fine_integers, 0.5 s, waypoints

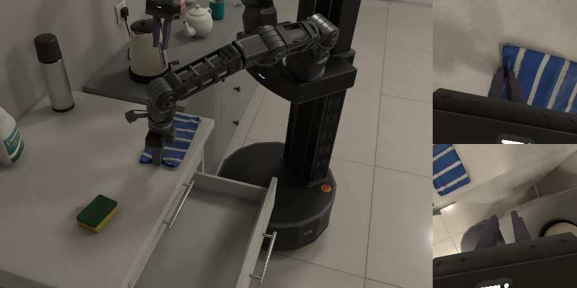R 520 -70 1082, 21 15 -97, 57 -82 0, 26. L 689 312 925, 6 -18 -98, -63 -77 10, 8. Camera 963 1243 1807, -34 -68 -65, -89 45 0
52037,-6966,108171,-29004,-9050,-3807,2585,68921,31180,92513,28191,-9908,1780,825

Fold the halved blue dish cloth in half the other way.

52031,-6960,108180,-29004,-9050,-3810,2585,68410,30605,92437,28162,-9849,1773,209
